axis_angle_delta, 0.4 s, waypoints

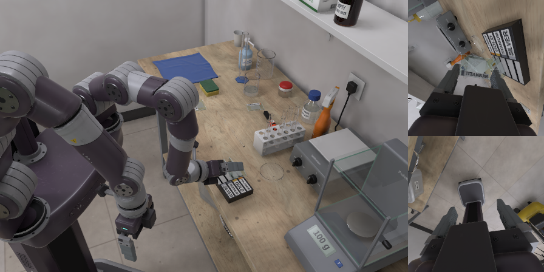R 330 -119 217, 0 0 -100, 0 -100 0, 94. L 463 274 110, 59 68 -43, -71 19 -67, 74. Base. Camera 636 -547 1004, -23 71 -67, 95 31 0

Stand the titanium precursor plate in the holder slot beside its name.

right position: 0.0 0.0 0.0
left position: -3.8 2.4 -1.5; rotation: 0.63 0.57 -0.53 30.6; gripper: 6.4
base: 0.0 0.0 0.0
